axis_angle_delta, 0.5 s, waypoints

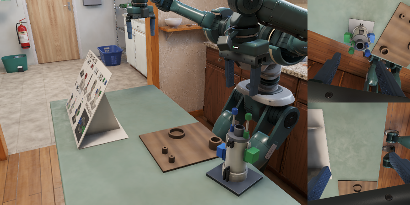R 473 -219 333, 0 1 -100, -97 -24 0, 110. L 444 440 299, -9 -1 -100, 18 -98 0, 66. Base. Camera 887 956 546, -34 -85 -40, -93 38 -3

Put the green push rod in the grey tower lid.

done
